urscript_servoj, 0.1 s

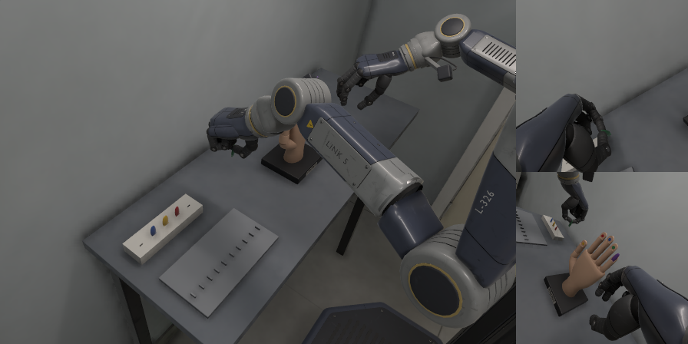R joints 11 -17 10 109 50 -64 -67, 386 -186 167, 24 14 -96, 78 56 28, 30, tips 15 24 124, 24 69 125, 6 69 125, -10 40 66, -21 39 59. L joints 46 6 -66 94 -11 -55 29, 500 120 146, 11 -5 -99, -99 -6 -11, 0, tips 18 -38 106, 20 -51 108, 7 -45 63, -10 -43 56, -22 -42 51. Torso joints 745. Base. Camera 153 576 650, 38 -61 -69, -80 -59 9
servoj([0.1995, -0.3048, 0.1718, 1.9033, 0.8690, -1.1093, -1.1759]) # right
rq_move(175) # right
set_thumb([0.015, 0.024, 0.124]) # right
set_index([0.024, 0.069, 0.125]) # right
set_middle([0.006, 0.069, 0.125]) # right
set_ring([-0.010, 0.040, 0.066]) # right
set_little([-0.021, 0.039, 0.059]) # right
servoj([0.8086, 0.1049, -1.1437, 1.6338, -0.1882, -0.9660, 0.4986]) # left
rq_move(255) # left
set_thumb([0.018, -0.038, 0.106]) # left
set_index([0.020, -0.051, 0.108]) # left
set_middle([0.007, -0.045, 0.063]) # left
set_ring([-0.010, -0.043, 0.056]) # left
set_little([-0.022, -0.042, 0.051]) # left
set_torso([0.745])
set_base([0.000, 0.000, 0.0000])

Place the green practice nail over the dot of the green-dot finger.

set_middle([0.006, 0.070, 0.125]) # right
servoj([0.7050, 0.0978, -1.1768, 1.7235, -0.2761, -1.0806, 0.6188]) # left
set_thumb([0.018, -0.041, 0.104]) # left
set_index([0.020, -0.047, 0.105]) # left
set_base([0.000, 0.000, 0.0002])
